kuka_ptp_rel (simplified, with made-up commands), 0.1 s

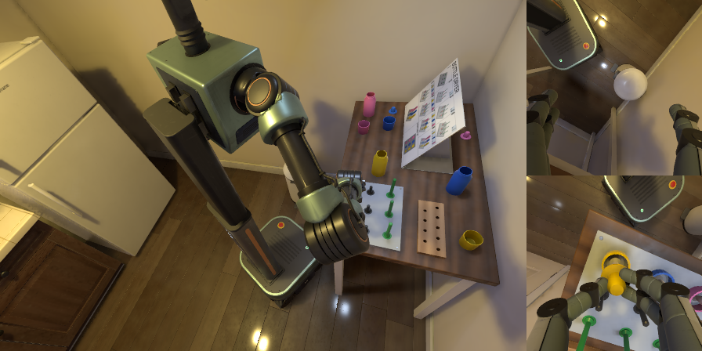R joints -56 58 124 34 -59 -20, 169 -382 99, 0 0 -100, 59 81 0, 11, tips 0 -14 145, 12 14 146, -12 14 146. L joints -11 6 119 7 -107 -117, 346 257 151, 0 0 -100, 50 87 0, 126, tips 0 75 145, 12 -74 147, -12 -74 147. Torso joints 939. Base. Camera -219 -645 994, 28 57 -77, 72 -66 -23

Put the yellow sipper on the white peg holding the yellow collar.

R: PTP_REL {A1 0.38, A2 -0.87, A3 -0.38, A4 -0.14, A5 -0.27, A6 -0.83}
R: GRIP(0.0)
